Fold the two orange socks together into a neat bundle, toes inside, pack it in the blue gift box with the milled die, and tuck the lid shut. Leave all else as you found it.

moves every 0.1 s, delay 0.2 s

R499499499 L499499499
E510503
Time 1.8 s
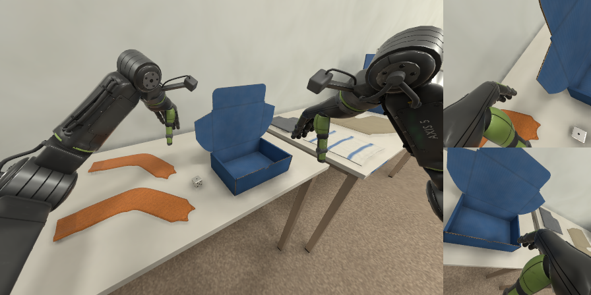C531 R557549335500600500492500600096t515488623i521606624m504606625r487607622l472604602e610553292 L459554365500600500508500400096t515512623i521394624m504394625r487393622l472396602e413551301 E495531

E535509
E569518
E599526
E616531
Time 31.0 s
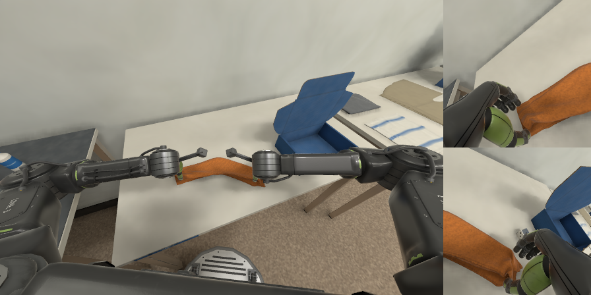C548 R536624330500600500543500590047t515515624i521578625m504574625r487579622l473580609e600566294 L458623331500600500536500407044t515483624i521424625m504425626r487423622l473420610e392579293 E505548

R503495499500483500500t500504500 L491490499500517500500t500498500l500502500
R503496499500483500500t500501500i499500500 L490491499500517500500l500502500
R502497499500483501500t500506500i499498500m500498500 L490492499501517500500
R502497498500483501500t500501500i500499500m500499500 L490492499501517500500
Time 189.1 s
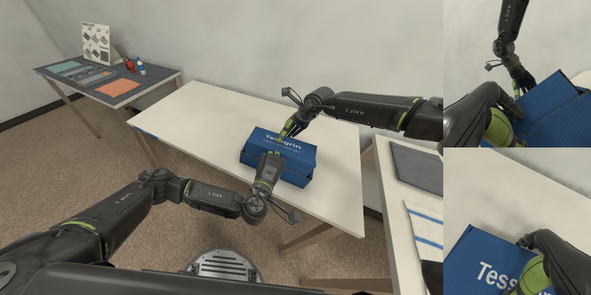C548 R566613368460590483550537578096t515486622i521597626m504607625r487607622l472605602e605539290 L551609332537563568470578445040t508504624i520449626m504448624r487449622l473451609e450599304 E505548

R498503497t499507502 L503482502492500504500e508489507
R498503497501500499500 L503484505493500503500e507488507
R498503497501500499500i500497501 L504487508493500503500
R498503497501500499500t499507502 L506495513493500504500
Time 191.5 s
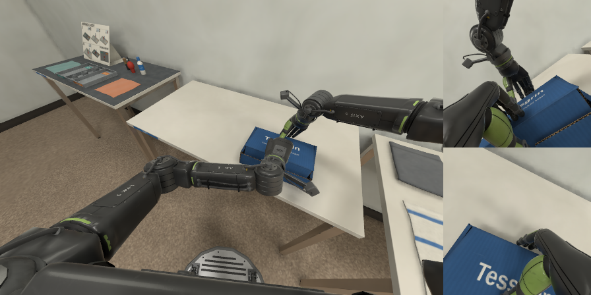C548 R565614367462591486550534580096t515491623i521601626m504607625r487607622l472605602e606538289 L555606338526584548459555427041t508504624i520448626m504448624r487449622l473451609e457592308 E505548

hold
Rt500502501
hold
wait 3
Rt500501500
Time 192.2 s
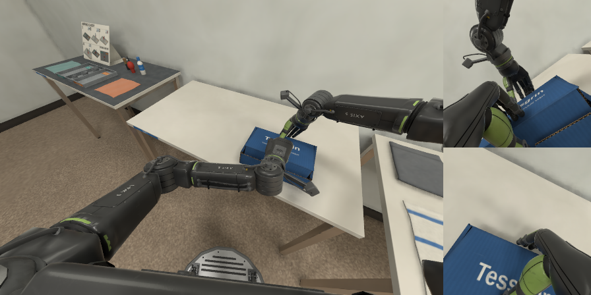C548 R565614367462591485550534579096t515491623i521601626m504607625r487607622l472605602e606538289 L555606338526584548459555427041t508504624i520448626m504448624r487449622l473451609e457592308 E505548

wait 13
L499501499
L499503498
L498506498
L497507497499500500500e499500500
Rt500498500 L497507497
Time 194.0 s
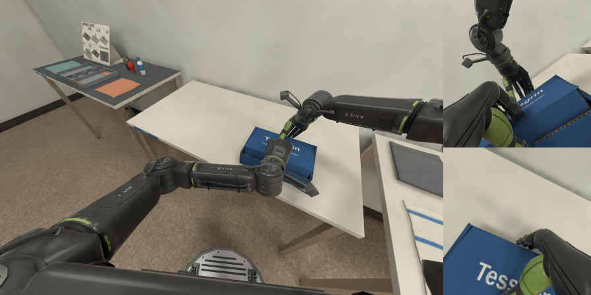C548 R565614367462591486550534579096t515492623i521601626m504607625r487607622l472605602e606538289 L555607337526584548459555427041t508504624i520448626m504448624r487449622l473451609e457593308 E505548

Rt500496500 L497507498499500501500
L498508498
L498508498
L498508498499500500500
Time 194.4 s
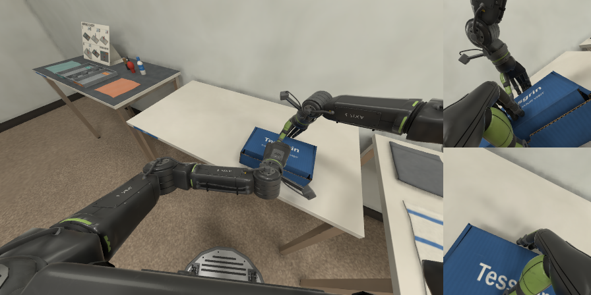C548 R565615367462591486551533580096t515489623i521601626m504607625r487607622l472605602e606538289 L554611337526585547459553426042t508504624i520447626m504447625r487449622l473451609e456593307 E505548

L499507498
L499506499499500500500
L499504499
L498502499
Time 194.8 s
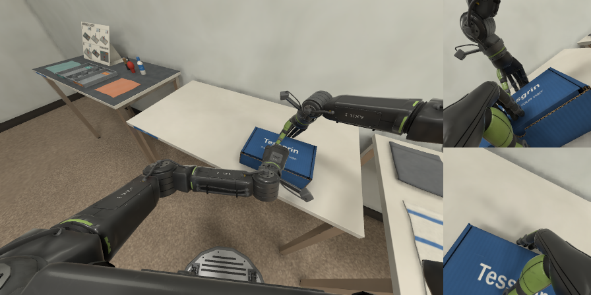C548 R565614367462591486551533580096t515488623i521601626m504607625r487607622l472605602e606538289 L554614336525585546459552426042t508504624i520447626m504447625r487449622l473451609e455595306 E505548

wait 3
L499500500
hold
L499501499
L499501499
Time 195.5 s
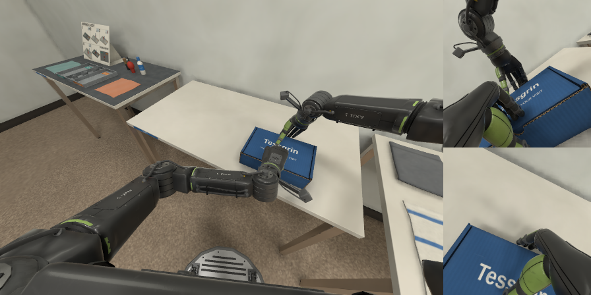C548 R565614367462591486551533580096t515488623i521601626m504607625r487607622l472605602e606538289 L554615336525585545458552425041t508504624i520447626m504447624r487449622l473451609e455596306 E505548

hold
hold
R500491500 L499493498t507490500i501473500m499464500r500470501l496477503
R501482501 L497486497t507502500i501445495m499442496r499458501l497452498
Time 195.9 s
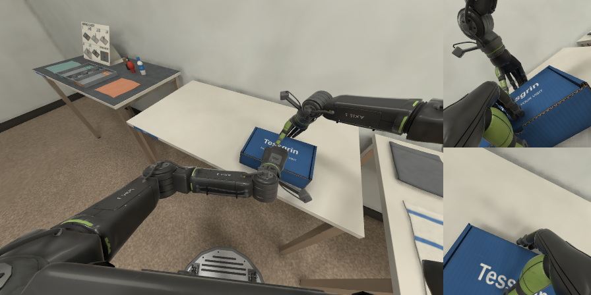C548 R565614367462591486551533580096t515488623i521601626m504607625r487607622l472605602e606538289 L554616336525585545459552425041t508504624i520448626m504447624r487449622l473451609e455596306 E505548

R503472503 L495477495500500500500t505511499i501445494m501452499r501454499l499452493e500490507
R505467502e500486496 L491472493i500470496r502472498l503469491
R508464499 L487472491i500495500m501496502r501484498l502487494
R512466494 L484474491m500501501l502495497
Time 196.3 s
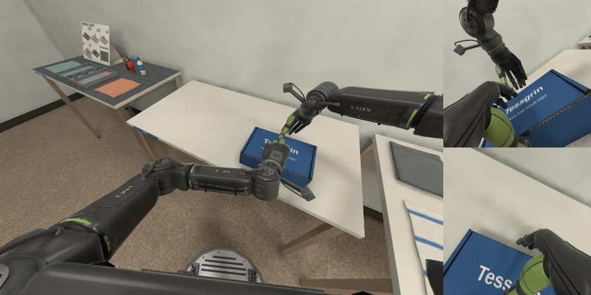C548 R567606368462591486551533580096t515488623i521601626m504607625r487607622l472605602e606536288 L553609335525586545458552425096t515508624i521393623m504394624r486404623l470404606e455594307 E505548

R516469488 L482476491
R519473484 L480479491
R520476480 L477482491
R521479477 L475483491e484494504
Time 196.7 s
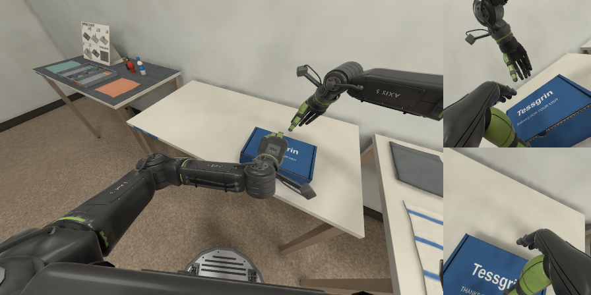C548 R573593365462591486551533580096t515488623i521601626m504607625r487607622l472605602e609530283 L546599331525586545459552425096t515512623i521394624m504393625r487394622l473398604e452591310 E505548

R520482477 L476486491e484494504
R517485480 L478490491
R514488484 L482493493
R510492488 L486495496
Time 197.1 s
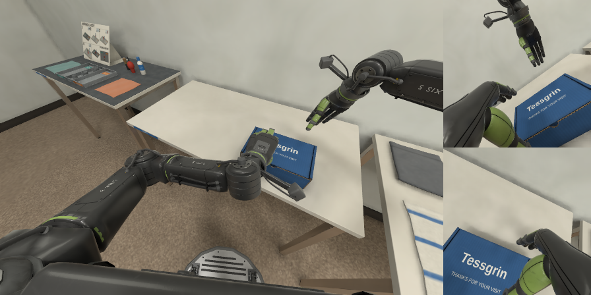C548 R582584356462592486551533580096t515488623i521601626m504607625r487607622l472605602e617528273 L536592328525585545458552425096t515512623i521394624m504393625r487394622l473399604e445588311 E505548

R505496493 L492497498
hold
L499499499
hold
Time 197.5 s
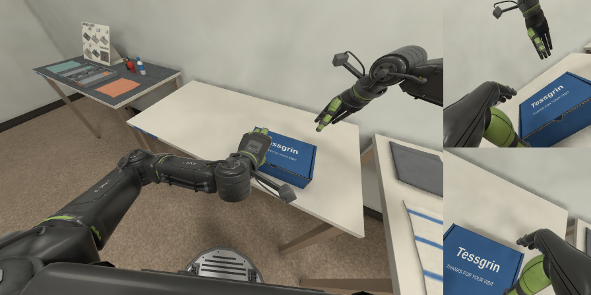C548 R586582352462591486551533580096t515488623i521601626m504607625r487607622l472605602e620528267 L532591327525586545458552425096t515512623i521394624m504393625r487394622l473399604e441588311 E505548

hold
hold
R498498499
R497498499
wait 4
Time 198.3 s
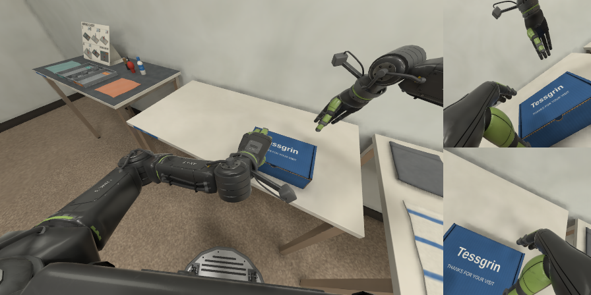C548 R585582352462591486551533580096t515488623i521601626m504607625r487607622l472605602e620528267 L532591327525586545458552425096t515512623i521394624m504393625r487394622l473399604e441588311 E505548

hold
hold
hold
hold
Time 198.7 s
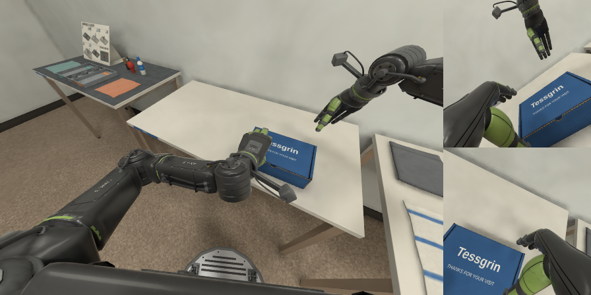C548 R585582352462591486551533580096t515488623i521601626m504607625r487607622l472605602e620528267 L532591327525586545458552425096t515512623i521394624m504393625r487394622l473399604e441588311 E505548

hold
hold
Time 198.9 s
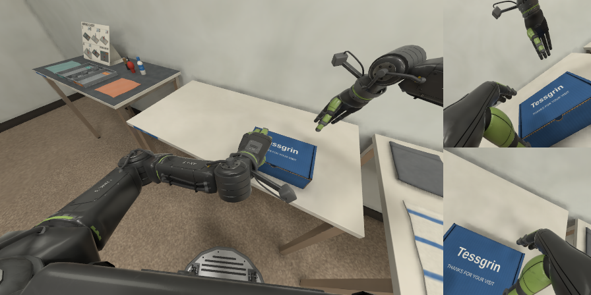C548 R585582352462591486551533580096t515488623i521601626m504607625r487607622l472605602e620528267 L532591327525586545458552425096t515512623i521394624m504393625r487394622l473399604e441588311 E505548

hold
hold
hold
hold
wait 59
done
